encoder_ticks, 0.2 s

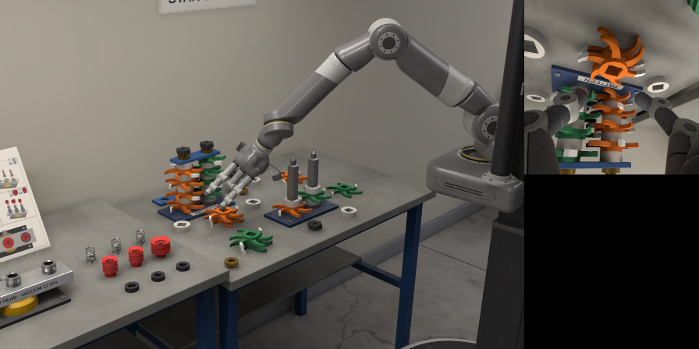R joints -42 47 -4 90 -43 17 -35, 676 429 116, 53 16 -83, -27 96 2, 62, tips 0 -44 176, 30 124 157, 0 42 178, -30 124 157. Torso joints 784. Base. Camera -705 1824 903, 63 -70 -35, -74 -67 1
1565,2579,1998,3074,1561,2247,1651,62,0,-44,176,30,124,157,0,42,178,-30,124,157,784,0,0,2048

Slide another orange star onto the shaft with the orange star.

1586,2634,2018,3005,1571,2268,1638,63,0,-44,176,30,124,157,0,42,178,-30,124,157,784,0,0,2048
